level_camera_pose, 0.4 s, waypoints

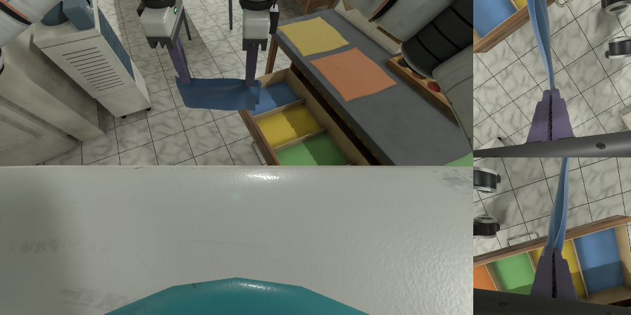R 37 314 380, 1 100 0, 3 0 100, 2. L -144 314 387, 0 100 0, -3 0 -100, 2. Base. Head 0 66. Camera 1260, 0 91 41, 100 0 0
R509579345501600500503500600002 L464579347500600500497500400002 B500500500 E500500

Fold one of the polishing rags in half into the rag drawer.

R509579345500600500503500600001 L464579347500600500497500400000 B468497619
